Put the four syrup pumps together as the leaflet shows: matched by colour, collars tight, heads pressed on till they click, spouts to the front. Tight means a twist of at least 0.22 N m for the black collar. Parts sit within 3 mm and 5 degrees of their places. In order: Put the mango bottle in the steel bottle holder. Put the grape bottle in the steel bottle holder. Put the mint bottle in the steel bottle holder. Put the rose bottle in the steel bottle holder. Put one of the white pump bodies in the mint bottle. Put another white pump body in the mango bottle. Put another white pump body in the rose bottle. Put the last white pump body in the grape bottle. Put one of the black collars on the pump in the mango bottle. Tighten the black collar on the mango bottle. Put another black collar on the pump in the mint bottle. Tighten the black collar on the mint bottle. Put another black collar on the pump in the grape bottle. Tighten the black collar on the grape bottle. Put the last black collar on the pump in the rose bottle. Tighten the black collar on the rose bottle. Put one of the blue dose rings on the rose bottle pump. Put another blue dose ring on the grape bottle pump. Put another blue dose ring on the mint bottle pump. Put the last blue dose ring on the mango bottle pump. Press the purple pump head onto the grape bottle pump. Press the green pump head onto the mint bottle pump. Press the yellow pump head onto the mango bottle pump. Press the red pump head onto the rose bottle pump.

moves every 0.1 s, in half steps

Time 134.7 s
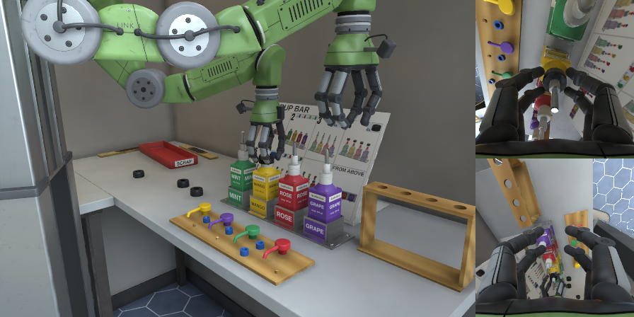C515 R549531423500600500411500454032t518476646i518524646m482524646r482476647e478493407 L518566491500600500560500580029t519522646i518477647m482477647r482524647e443519496

L498500501500516500500t500495500i500506500m500505500r500495500
L498502501500544500500t500496500i500506500m500505500r500495500
L498502499500576500500t499500500i500502500m500502500r500497500
L498502499500592500500t500490496i500512495m500512495r500487495
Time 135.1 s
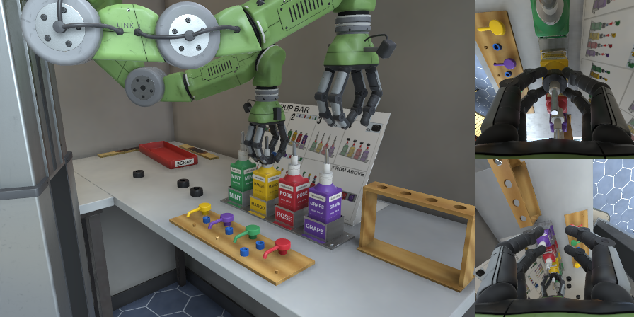C515 R549530423500600500411500454032t518476646i518524646m482524646r482476647e478493407 L518566491500600500587500549021t519518647i518481647m482481647r482520647e442518496

L498502499500594500500t500483493i500523489m500522490r500478490
L498502499500592500500t500480491i500527486m500527487r500474487
L498500499498594499500t499481491i500527486m500527487r500474487
L498500499498594499500t499483492i500526488m500525488r500475488
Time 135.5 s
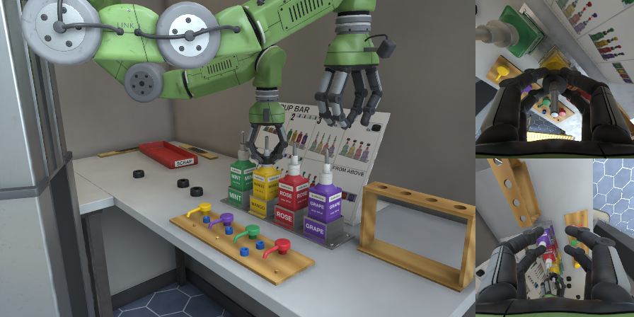C515 R549531423500600500411500454032t518476646i518524646m482524646r482476647e478493407 L518567491499600500598501480015t519514645i518483645m482484645r482517645e442516496

L498500499501590498500t499484493i500525489m500524489r500476489
L498498499501574498500i500524489
L498498499500556500500
L500498500500548500500t499487495i500520492m500519492r500480492
